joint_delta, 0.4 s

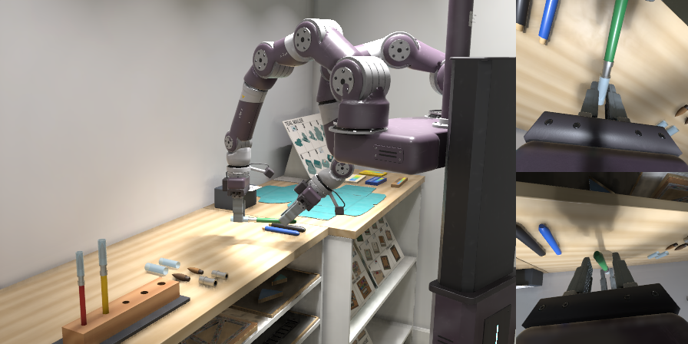R joints -41 64 28 100 1 -57 0, 393 94 942, 54 45 -71, -64 77 0, 38. L joints -1 55 39 59 0 27 41, 498 181 939, -1 0 -100, -64 76 0, 17. Torso joints 923. Base. Camera -739 1174 1396, 74 -64 -20, -65 -76 0

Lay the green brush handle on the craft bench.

R500500501501499497499462 L500500500500500500500495 B500500500
